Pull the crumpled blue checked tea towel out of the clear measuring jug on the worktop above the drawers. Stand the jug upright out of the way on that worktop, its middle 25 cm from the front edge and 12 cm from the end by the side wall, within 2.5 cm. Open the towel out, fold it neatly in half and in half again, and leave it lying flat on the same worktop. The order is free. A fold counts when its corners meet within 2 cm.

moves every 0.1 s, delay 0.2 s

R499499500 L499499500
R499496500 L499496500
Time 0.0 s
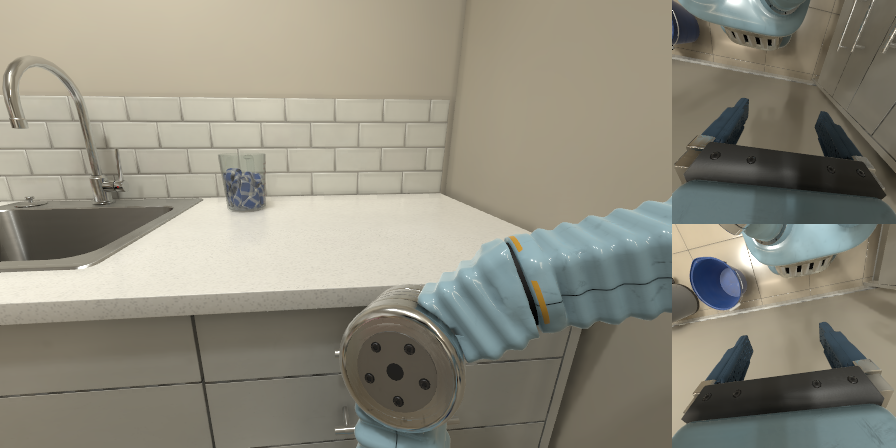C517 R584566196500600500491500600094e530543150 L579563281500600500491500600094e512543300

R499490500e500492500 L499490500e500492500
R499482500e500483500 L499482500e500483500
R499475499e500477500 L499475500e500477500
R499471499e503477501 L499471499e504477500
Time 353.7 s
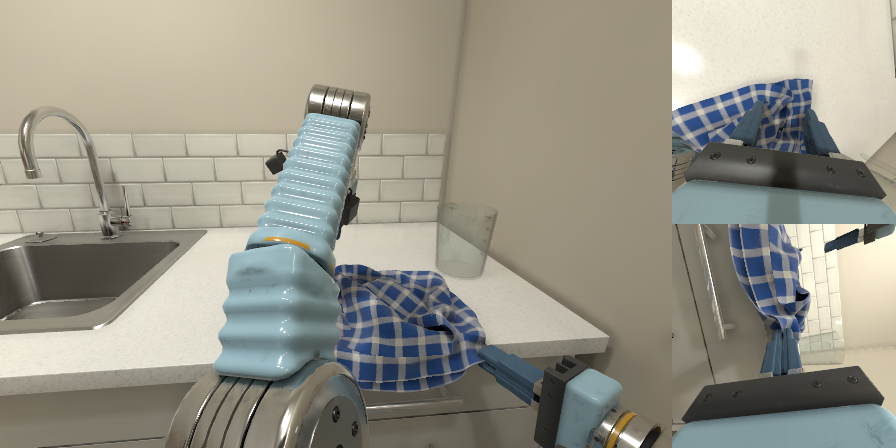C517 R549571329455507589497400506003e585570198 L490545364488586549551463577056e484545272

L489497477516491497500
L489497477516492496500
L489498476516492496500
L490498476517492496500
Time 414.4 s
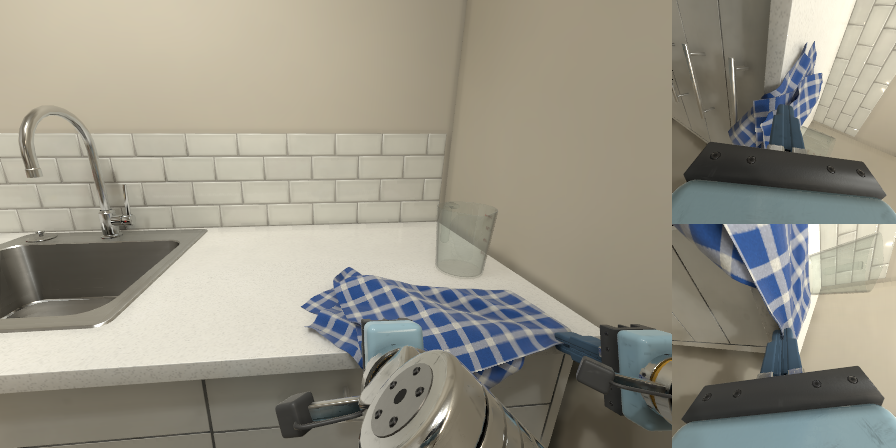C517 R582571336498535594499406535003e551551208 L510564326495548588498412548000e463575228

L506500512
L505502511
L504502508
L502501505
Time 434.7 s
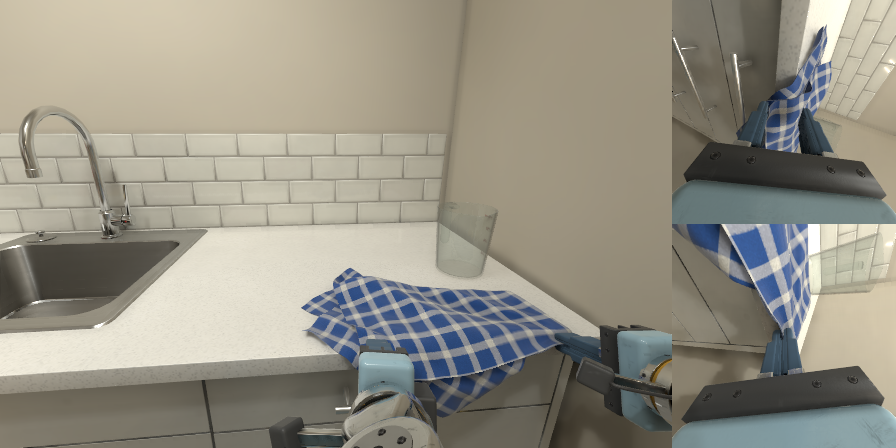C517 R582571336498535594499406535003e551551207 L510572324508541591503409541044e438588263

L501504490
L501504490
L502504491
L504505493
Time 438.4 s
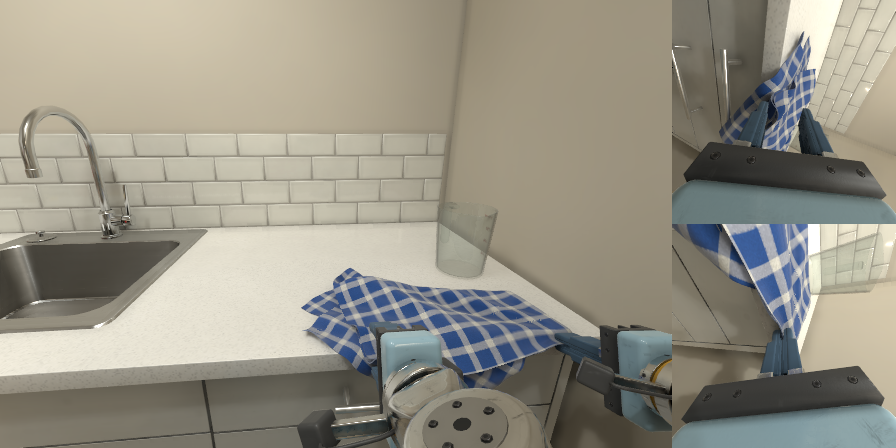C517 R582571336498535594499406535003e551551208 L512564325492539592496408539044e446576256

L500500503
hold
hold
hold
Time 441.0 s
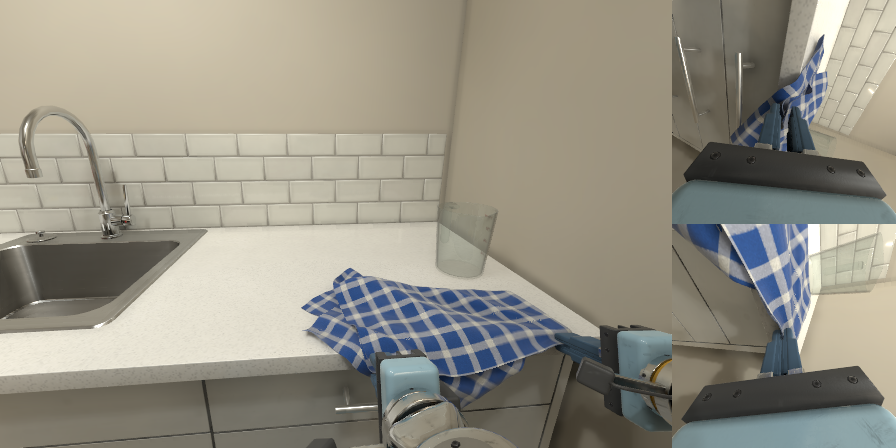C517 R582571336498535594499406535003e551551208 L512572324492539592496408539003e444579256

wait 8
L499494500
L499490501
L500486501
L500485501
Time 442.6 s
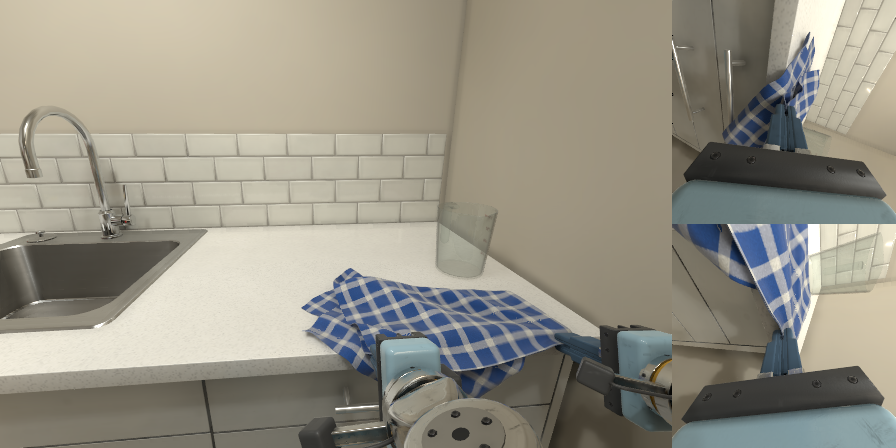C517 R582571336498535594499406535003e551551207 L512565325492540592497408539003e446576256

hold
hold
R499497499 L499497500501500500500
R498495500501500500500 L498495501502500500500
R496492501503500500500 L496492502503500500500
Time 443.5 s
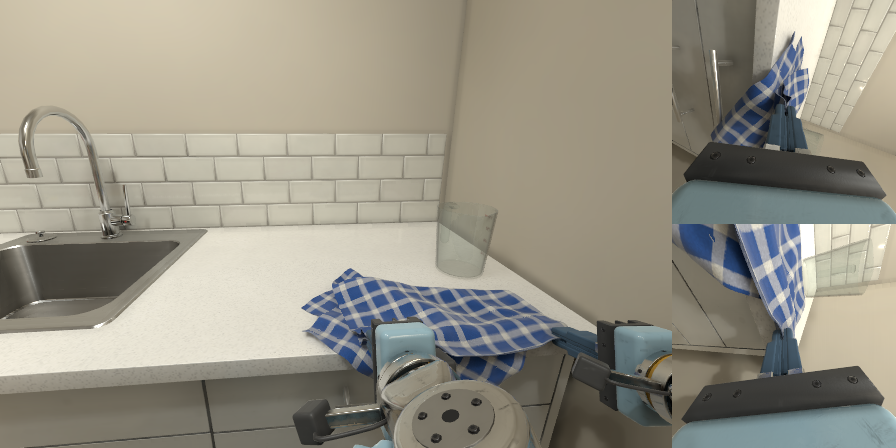C517 R579567337498531595499405530003e551551207 L510561327492535593497406534003e445577257

R487475503511501500500 L485477511507500501500
R484473504513501500500 L484475511508499501500
R484472504514501500500 L483473511508499500500
R483473504514501500500 L483473511508500500500
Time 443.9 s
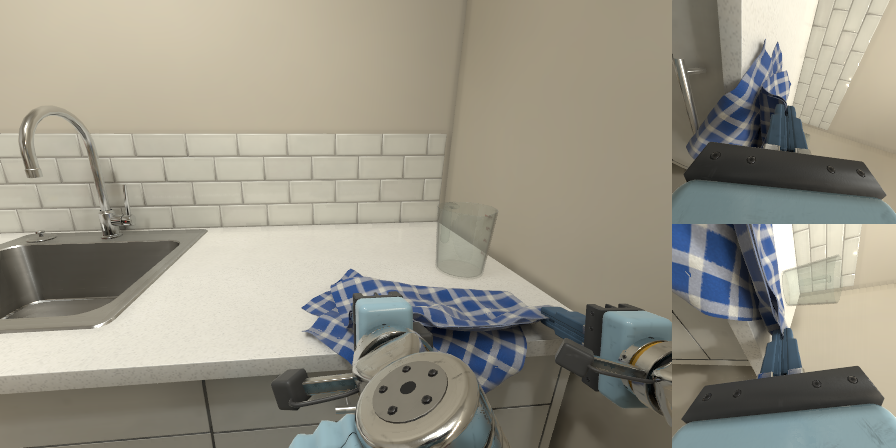C517 R574558339500517599499401517003e553550204 L504552332492526596498403526003e444579258

R484473504513500500500 L483474511507500501500
R485471502513500500500 L484474510507500501500
R486467500514501500500 L485471509508499501500
R488462496515501500500 L486467508509500501500e499500508
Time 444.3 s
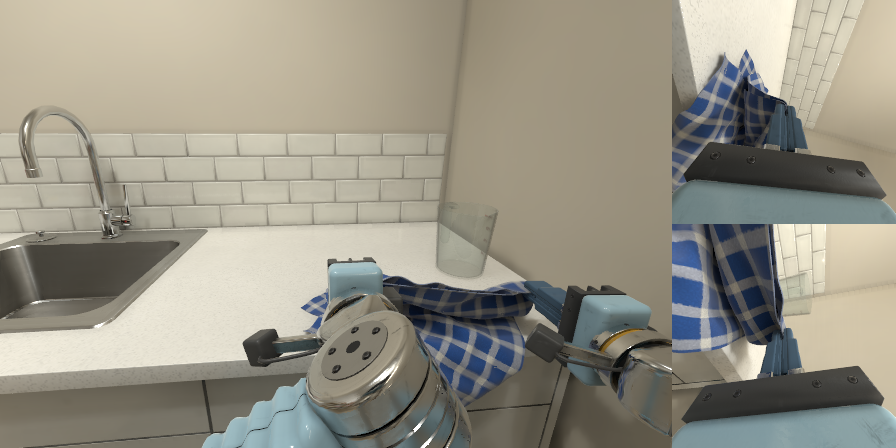C517 R567549341501500600499400500003e567557202 L498542337491517598499401517003e442581260

R488460493515501500500 L487464506509500501500e500498509
R489459491514501500500 L488461503509500500500e502495507
R490459488512501500500 L490459501509499500500e505492505
R490457486512500500500 L492457500509499501500
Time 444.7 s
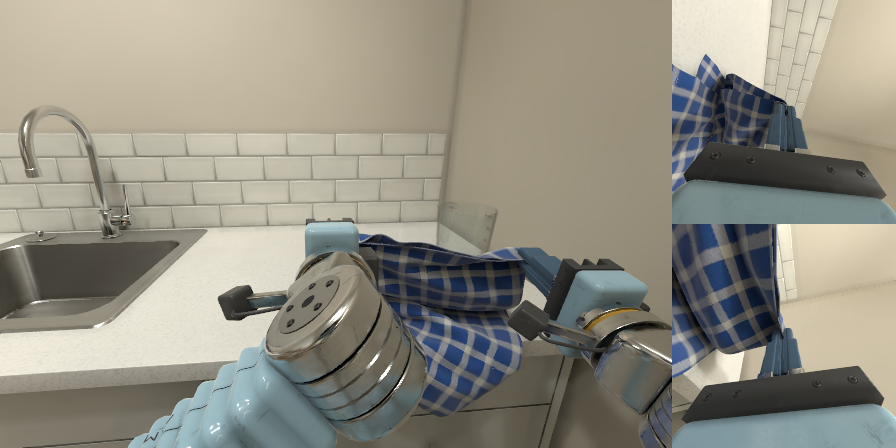C517 R563534338503481598499402481003e577566205 L492529340491506599499400506003e442580263

R490458486512500500500 L493457500510500501500
R490457486511501500500 L493456499510500501500
R490458486511501499500 L492456499510500501500
R490457484511501499500 L492456499510500501500
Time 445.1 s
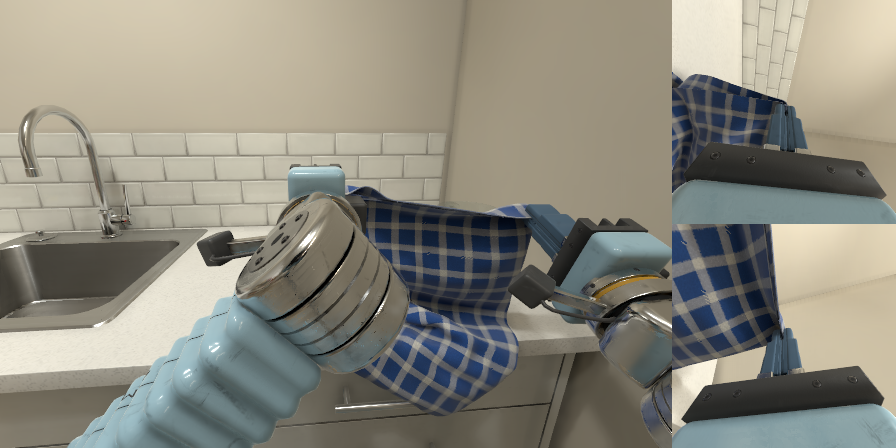C517 R559517333504466594499406466003e577566206 L489512341491494599500400494003e445575265

R492459485511501500500 L493458499509500501500
R492458484511501500500 L495458498509500501500
R492459483511500499500 L496458498510499501500e509487509
R494460482510500499500 L497459497510499500500
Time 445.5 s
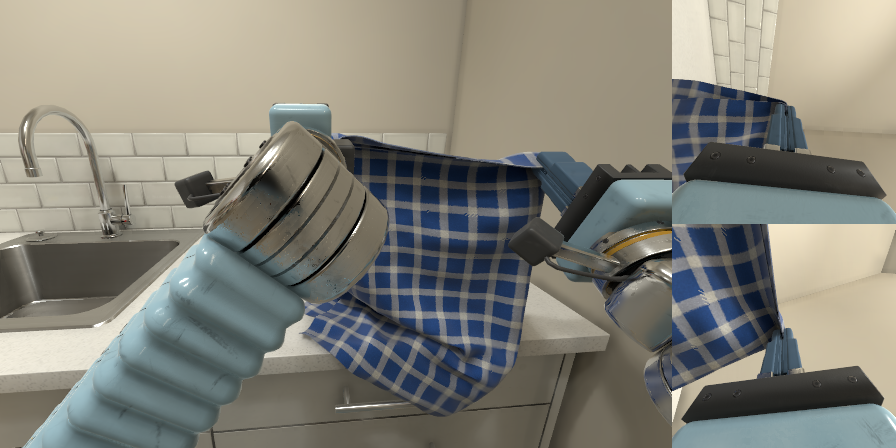C517 R555501327504453588498412453003e574565208 L487495341492482598502402482003e448571267

R495461482509500500500 L499460497509500500500
R495461481509500500500 L499461496509500501500
R495462481509500500500 L500461496509500501500
R495462481509500499500 L500462496509500501500
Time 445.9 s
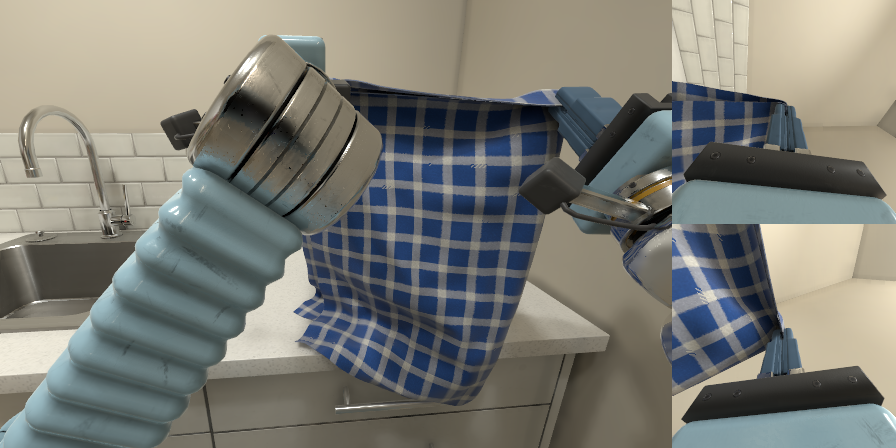C517 R553485321504442582497418442003e571563209 L486480340492471595503404471003e453565270

R496462481508500499500 L500462496509499500500
R496465482508500500500 L500465496509499500500
R496469484507501500500 L500469496508500500500e512490509
R497477488505501500500 L499476497506500500500e509493509
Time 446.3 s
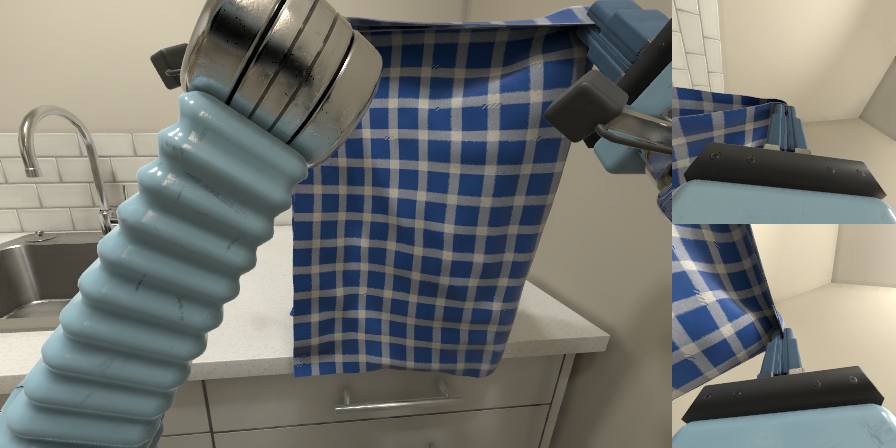C517 R551471314503434575497425434003e567561211 L486465339492460591503408460003e458560272

R498483491504500500500 L499483498504500500500
R500490494 L500489498
hold
R500498498
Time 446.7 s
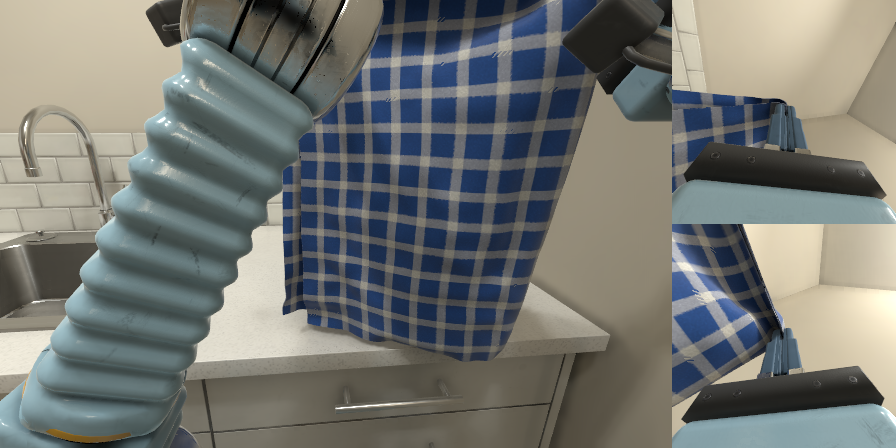C517 R550464311504430571496429430003e563559212 L486458339492455589504411455003e461558275

hold
hold
hold
hold
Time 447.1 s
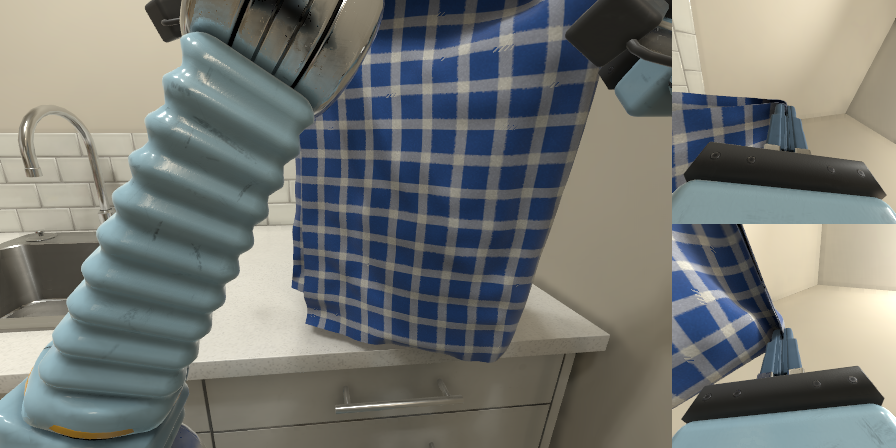C517 R550464310504430571496429430003e563559212 L486458338492455589504411455003e461558275

hold
hold
hold
hold
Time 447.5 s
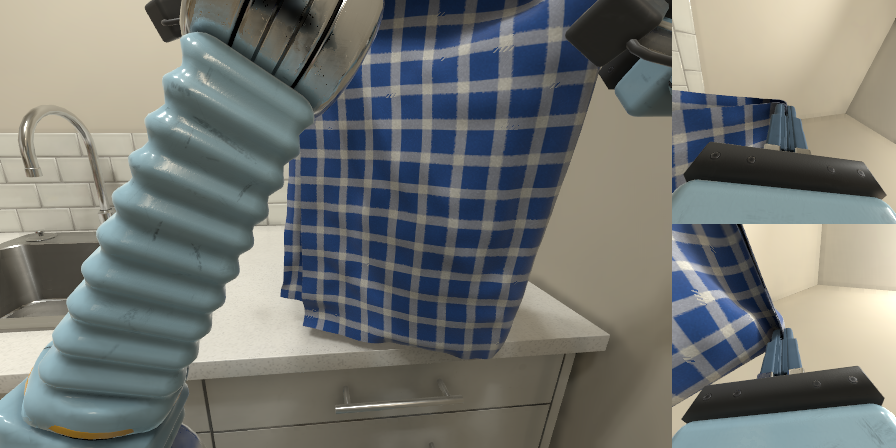C517 R550464310504430571496429430003e563559212 L486458338492455589504411455003e461558275

hold
hold
hold
hold
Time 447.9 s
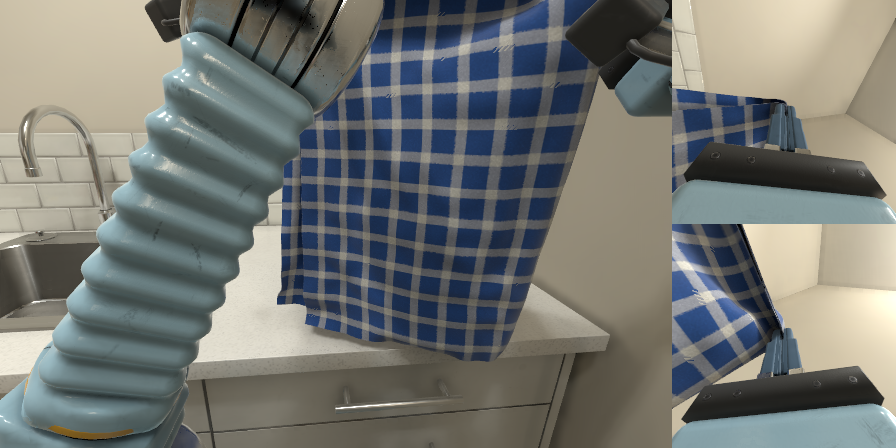C517 R550464310504430571496429430003e563559212 L486458338492455589504411455003e461558275

hold
hold
hold
hold
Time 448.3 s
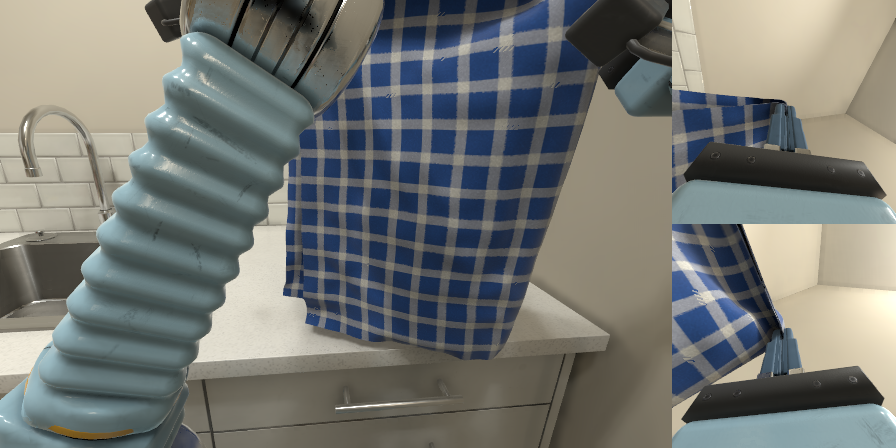C517 R550464310504430571496429430003e563559212 L486458338492455589504411455003e461558275

R501498498501501500500 L499498499500501500500
R501497498501502500500 L500497498499503500500
R501495499502504500500 L501496496498506500500
R502493499503505500500 L502495495497509500500
R503492500503507499500 L503494495497511500500
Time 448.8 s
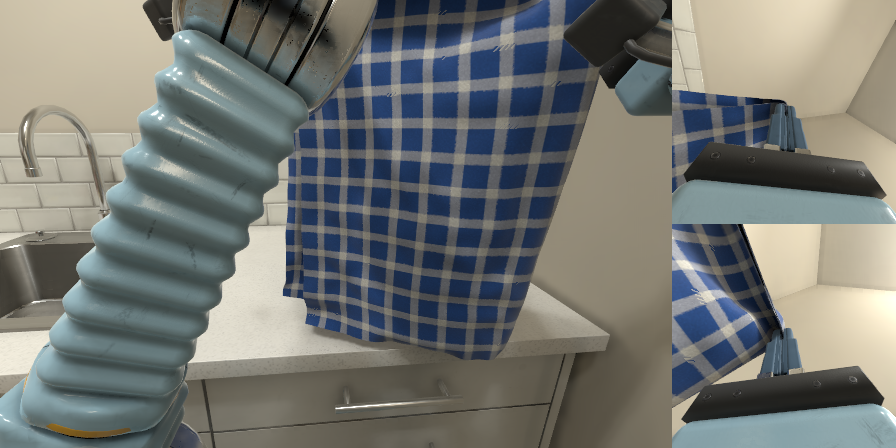C517 R551463310505429570495429429003e562559213 L486458338495456589503410456003e462557276

R503491500504508499500 L504493494497513500500
R503491500504508499500 L504492493496514500500
R502491500504508500500 L504492493496515500500
R503491499504507500500 L504493493497513500500
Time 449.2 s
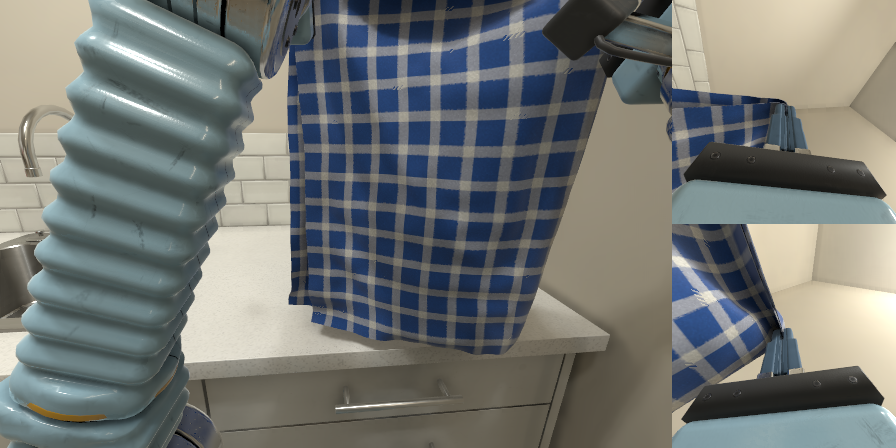C517 R552460311511426567487433427003e558559217 L488456336509460591496408460003e464556279

R501492498503506499500 L503494494497511500500
R501494498502505499500 L502495495498508501500
R501496499502503500500 L502496497499505501500
R500497499
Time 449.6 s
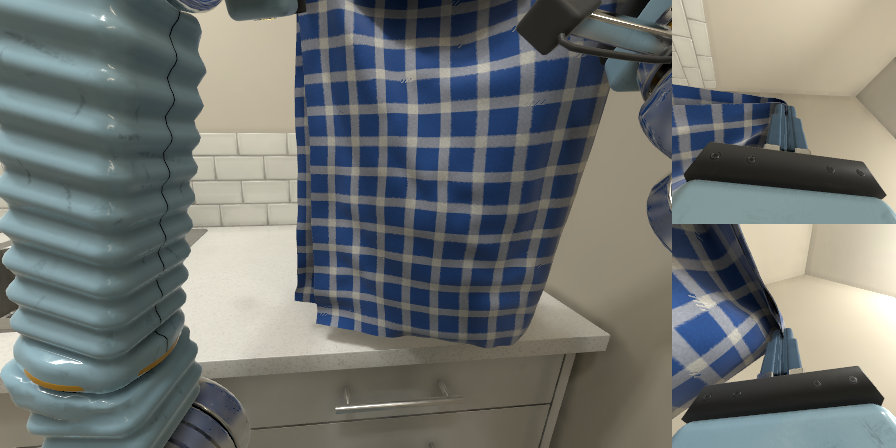C517 R553457311516423562480436426003e554559219 L489454334526465590490406466003e468553281

hold
L500498498
hold
hold
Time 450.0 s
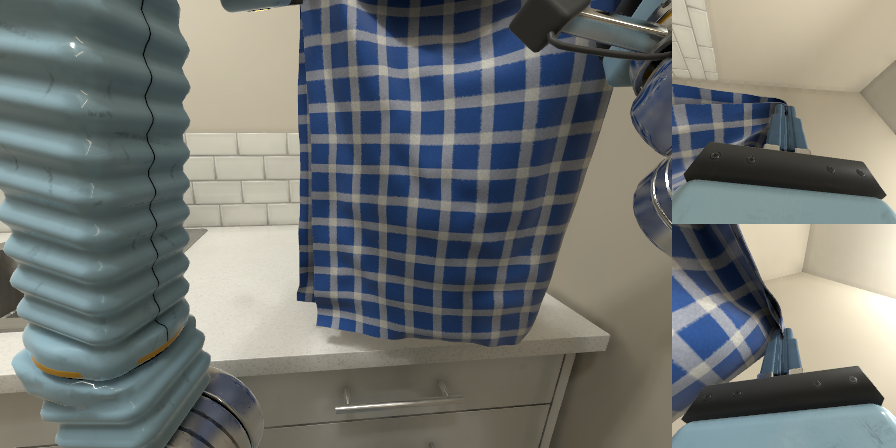C517 R553457311517423561479437425003e553559220 L489453334528465589490406467003e469553282

hold
hold
R500499498 L499498498
hold
L500498498
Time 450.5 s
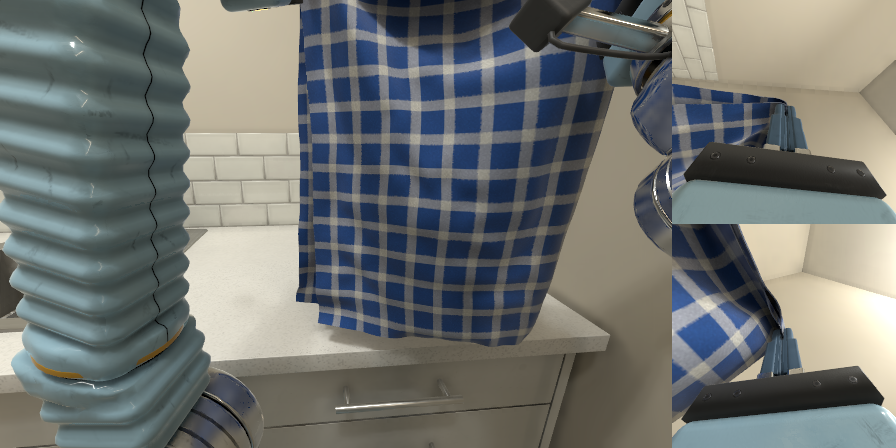C517 R553457311517423561479437425003e553559220 L489453334528465589490406467003e469553282

R500498498
hold
hold
hold
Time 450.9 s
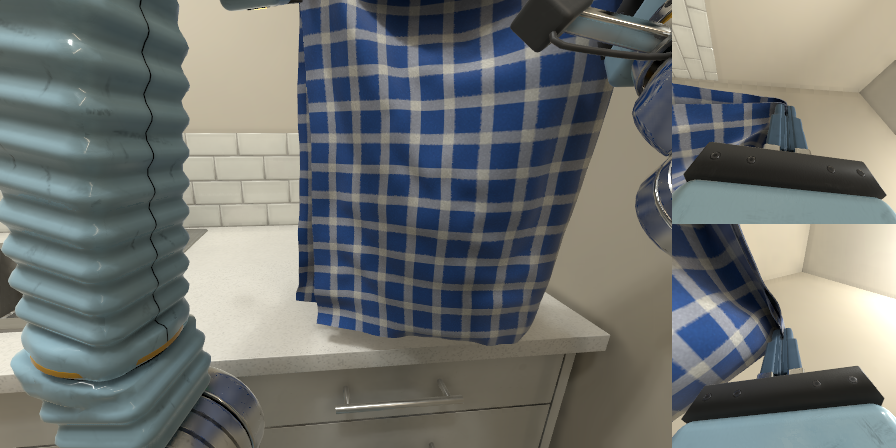C517 R553457311517423561479437425003e554559220 L489453334528465589490406467003e469553282

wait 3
R500501500 L500501500
R501504502499499500500 L500503502
R501508504498498500500 L501508506499499499500
R501511506497497500500 L502512510499498500500
R502516509496497501500 L503517514499497500500
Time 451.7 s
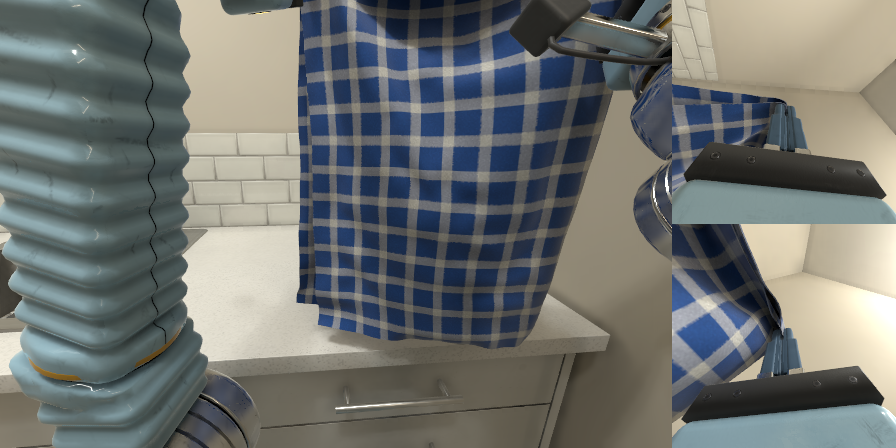C517 R554458312517423562480436426003e555560220 L490454335528465590490406467003e467554282

R503520512495496501500e514508501 L504520517499497500500
R503523515495496501500e514510503 L505524520498497500500
R504524517495496501500e513509503 L505526523497497501500e483515510
R504526520495497501500e511509504 L506528525496497501500
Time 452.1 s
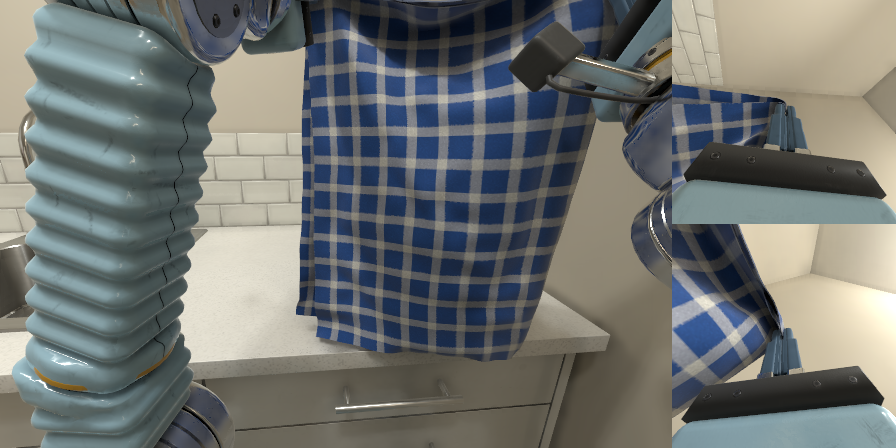C517 R554466316515427567484432429003e561563220 L491462341524466591491406468003e459560284

R504528521494497501500e509510505 L507528526496498501500
R505530522494497501500 L507529527495498501500
R505529522494497501500 L507529528495498501500
R504528522494498501500 L507528527494498501500
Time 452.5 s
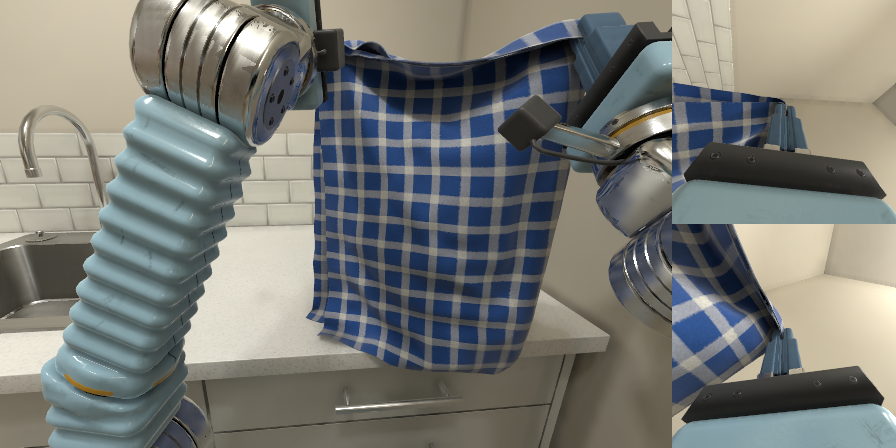C517 R556477324513433573488426434003e565567221 L494474352521471593493404472003e454565288

R503527521494498501500 L506527526494498501500
R504527520494498501500 L505526526494499502500
R504527520495499501500 L506526526494499502500
R503526520495499500500 L506526525494499501500
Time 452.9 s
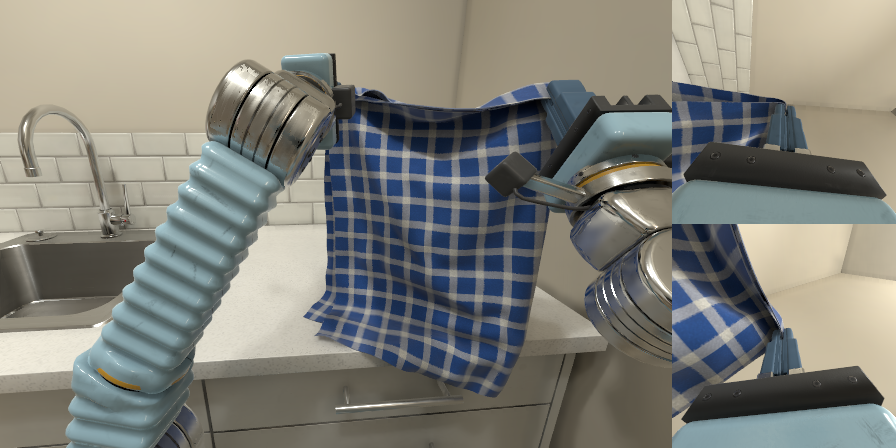C517 R558489334511439578491421440003e567570224 L496486363519479596495402479003e452568289

R503525520495499500500 L506525524493500501500
R503525520495499501500 L505525525493500501500e499504512
R503525519495500501500 L505524524493500501500
R503522517496500501500 L505522522494500501500
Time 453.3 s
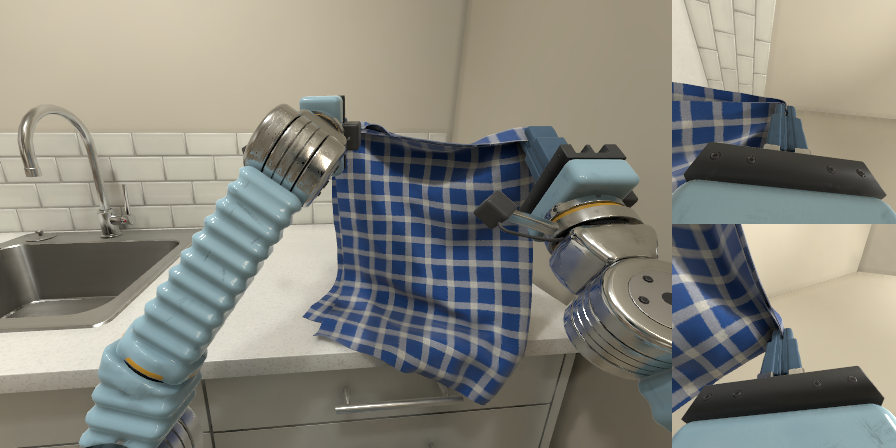C517 R559500342510445583493417445003e567574227 L499496374519487597497401488003e451570292

R502518514496500500500 L504518517495500501500
R501513510 L503513512497500501500
R500507506498500500500 L502508508498500500500
R501503502
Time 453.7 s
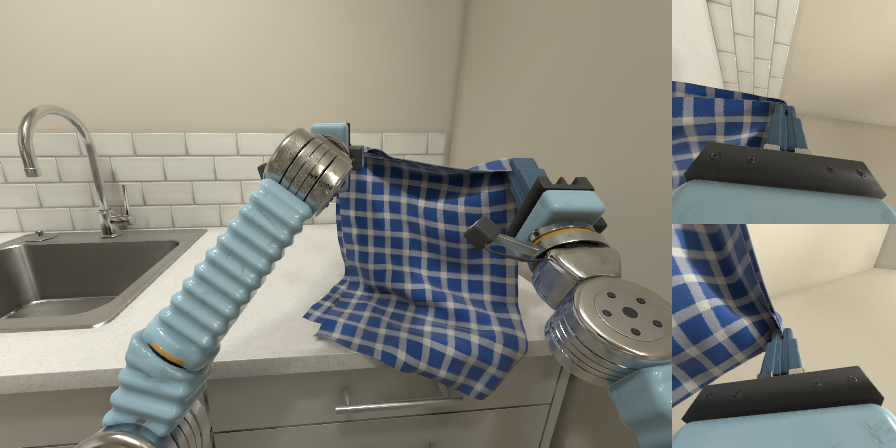C517 R561509349511450586493414450003e567577230 L501506383519495598499400495003e451571295

L500500500
hold
hold
hold
